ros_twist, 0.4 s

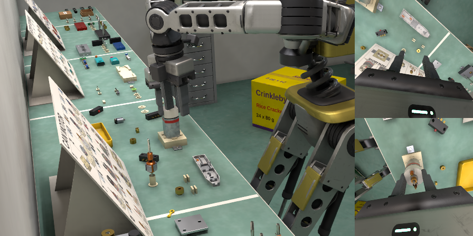R 411 -12 99, 0 0 -100, 100 -1 0, 39. L 455 231 196, -7 -2 -100, -34 94 0, 48. Base. Camera 761 1381 642, -24 -90 -37, -96 28 -8

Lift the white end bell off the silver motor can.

right_twist: {linear: {x: 0.000, y: 0.000, z: 0.000}, angular: {x: 0.00, y: 0.00, z: 0.00}}
right_gripper: {position: 0.029}
left_twist: {linear: {x: -0.037, y: -0.002, z: -0.033}, angular: {x: -0.14, y: 0.28, z: 0.53}}
left_gripper: {position: 0.049}
cmd_vel: {linear: {x: 0.000, y: 0.000}, angular: {z: 0.000}}
